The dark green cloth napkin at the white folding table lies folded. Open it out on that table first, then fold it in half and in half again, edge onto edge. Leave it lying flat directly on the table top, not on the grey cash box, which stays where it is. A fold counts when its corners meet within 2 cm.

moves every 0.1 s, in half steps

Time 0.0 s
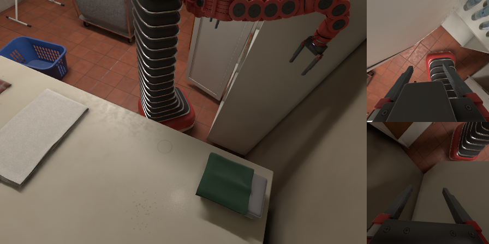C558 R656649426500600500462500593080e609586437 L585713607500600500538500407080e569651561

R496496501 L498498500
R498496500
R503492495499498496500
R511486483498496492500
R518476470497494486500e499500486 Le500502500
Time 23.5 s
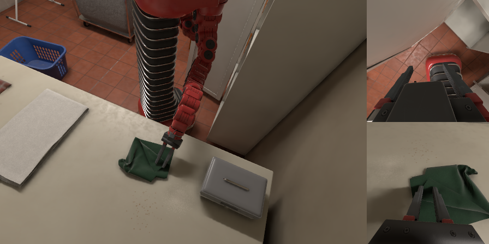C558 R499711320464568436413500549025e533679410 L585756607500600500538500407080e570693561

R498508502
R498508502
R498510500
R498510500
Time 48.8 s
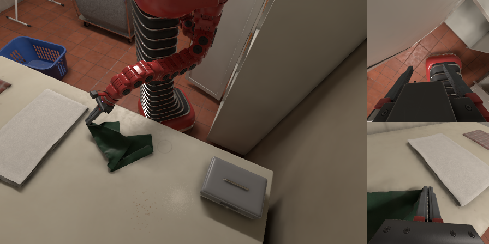C558 R414700363435564459447500585002e493668424 L584756607500600500538500407080e570693561

R483528508
hold
hold
hold
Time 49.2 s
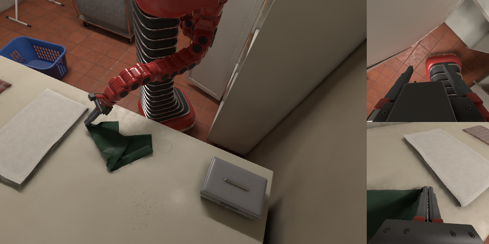C558 R411705364435566461448500585002e492669423 L584756607500600500538500407080e570693561

hold
R495516503501500496500
R491530506503502493500
R491530506
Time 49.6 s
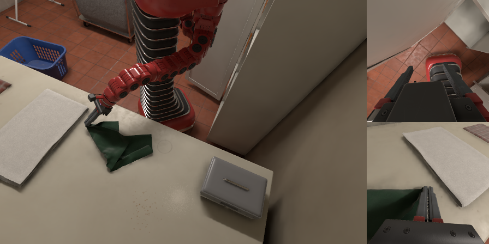C558 R410707364436567461448500585002e491668423 L585756607500600500538500407080e570693561

hold
hold
hold
hold
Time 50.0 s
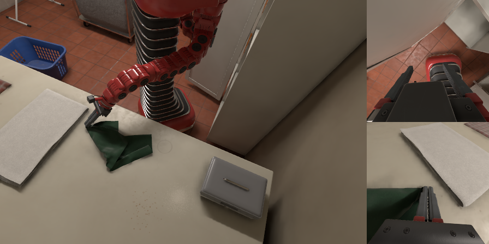C558 R410710365437568462449500586002e491667422 L584756607500600500538500407080e570693561

hold
R498500502500500500528
hold
hold
hold
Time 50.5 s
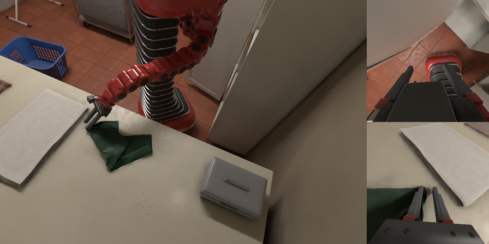C558 R410710365437568462449500586030e491668423 L584756607500600500538500407080e570693561

hold
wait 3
R509472504499500504512
R522446508495498507500
R554430503494496509500
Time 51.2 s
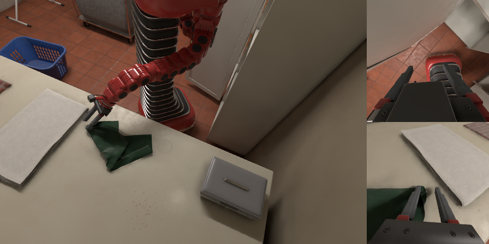C558 R411708365436567462449500586042e492669424 L584756607500600500538500407080e570693561

R585426495494492509500
R617442484495488507500
R634454478497484507500
R642464474497484505500
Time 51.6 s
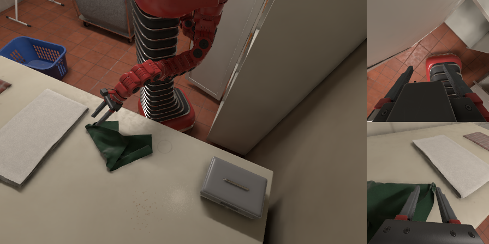C558 R425698364435562457445500583042e496675430 L585756607500600500538500407080e570693561

R645474472497482505500e531532522 Le500500500
R647488469498480500500e533530511 Le500498500
R646502463502476498500
R643518460503474495500
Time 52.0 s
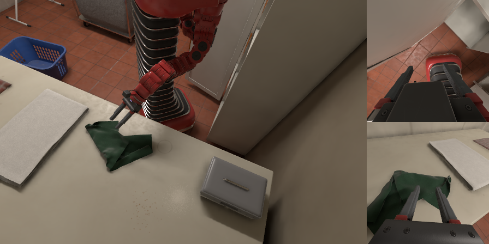C558 R445695360437560451438500578042e501680434 L584756607500600500538500407080e570693561

R640530456505470495500
R634542456505470493500
R624552458507470492500
R593564468508478490500
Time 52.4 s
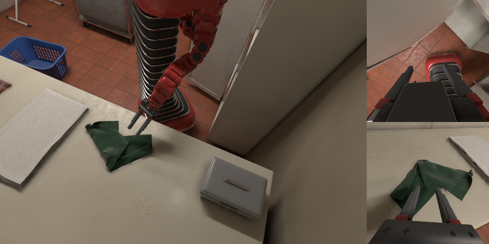C558 R468701352448563443426499567042e508684433 L585756607500600500538500407080e570693561

R557570482510488490500
R527554492
hold
hold
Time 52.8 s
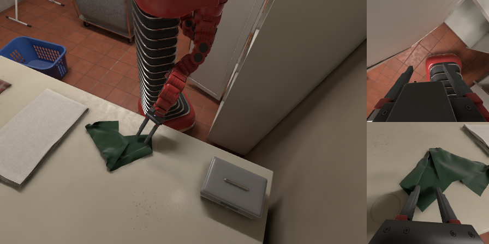C558 R475709350453568443423500563042e511687432 L585756607500600500538500407080e570693561

hold
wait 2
R498500500
R498502500
R498506500
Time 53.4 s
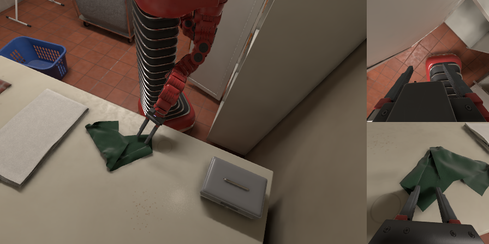C558 R476710350454568443422500563042e511688432 L585756607500600500538500407080e570693561

R500506502
R500508502
R498506502
R498508500
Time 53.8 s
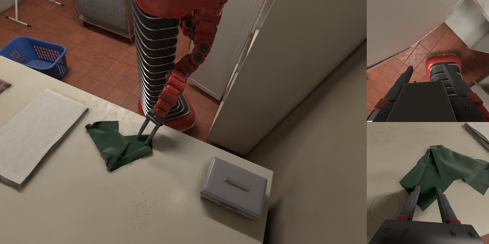C558 R476712350454568443422500563042e511689432 L585756607500600500538500407080e570693561

R498508500
R498508500
R498498500
hold
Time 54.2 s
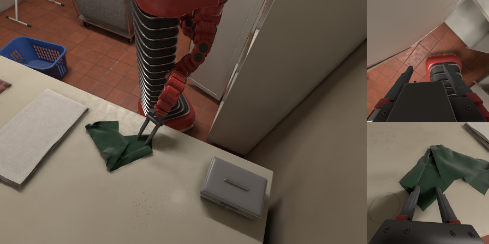C558 R476712350454568443422500563042e511689432 L585756607500600500538500407080e570693561

R498498500
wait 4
R498500502
hold
hold
hold
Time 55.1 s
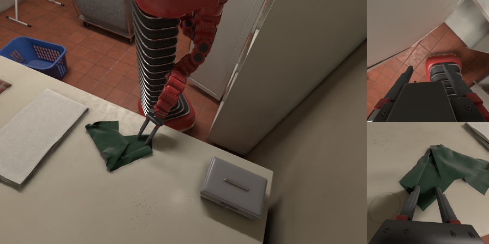C558 R476712350454568443422500563042e511689432 L585756607500600500538500407080e570693561

R521500492500502500500
R541500481502506500500
R566502472502510500500
R577502466502512500500
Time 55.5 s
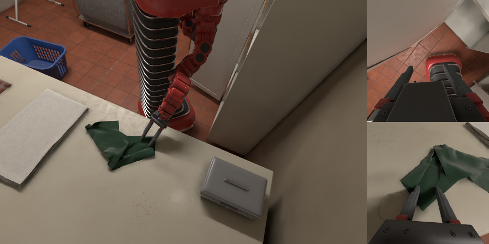C558 R482712347452568444424500565042e515688430 L584756607500600500538500407080e570693561

R581502467502512500500
R581502467502514500500
R583502466502512500500
R583502466500512500500
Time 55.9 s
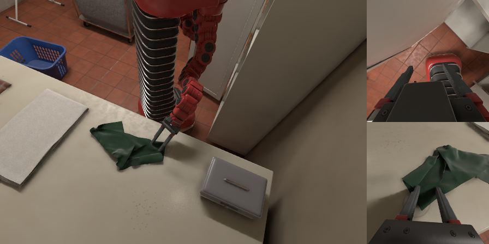C558 R494712341449568448429500570042e528687422 L585756607500600500538500407080e570693561

R583502466500510500500
R583502466500508500500
R584502464502506500500
R582502464502506500500
